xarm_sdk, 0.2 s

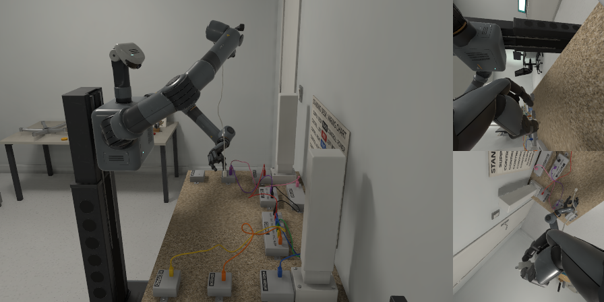R 473 197 727, 10 96 26, 13 25 -96, 3, tips 15 32 123, 24 58 125, 6 45 63, -14 43 56. L 417 229 142, 32 -71 -63, 82 54 -20, 16, tips 17 -24 124, 26 -69 125, 6 -43 75, -13 -40 67. Base. Camera 497 -1399 808, -3 94 -34, 100 3 0
right.set_servo_cartesian([473.0, 197.2, 727.5, -74.8, -5.7, -7.3])
right.set_gripper_position(28)
right.move_thumb(15.4, 31.8, 123.3)
right.move_index(24.4, 57.8, 125.3)
right.move_middle(5.6, 45.0, 63.1)
right.move_ring(-13.6, 42.8, 56.3)
left.set_servo_cartesian([416.6, 229.1, 142.1, -162.8, 48.8, 136.8])
left.set_gripper_position(140)
left.move_thumb(16.7, -23.9, 124.0)
left.move_index(25.5, -68.9, 125.1)
left.move_middle(5.6, -43.4, 74.6)
left.move_ring(-13.1, -40.1, 66.7)
base.move(0.0, 0.0, 0.0)

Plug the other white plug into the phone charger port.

right.set_servo_cartesian([472.9, 196.9, 727.3, -74.8, -5.6, -7.3])
right.set_gripper_position(0)
right.move_thumb(18.3, 40.9, 121.1)
right.move_index(23.5, 48.1, 122.0)
right.move_middle(5.6, 45.1, 63.1)
right.move_ring(-13.4, 42.3, 56.3)
left.set_servo_cartesian([420.1, 222.2, 139.0, -162.7, 48.8, 133.8])
left.set_gripper_position(136)
left.move_thumb(16.8, -23.9, 124.0)
left.move_index(25.5, -68.6, 124.9)
left.move_middle(5.6, -43.9, 74.3)
left.move_ring(-13.2, -40.1, 66.2)
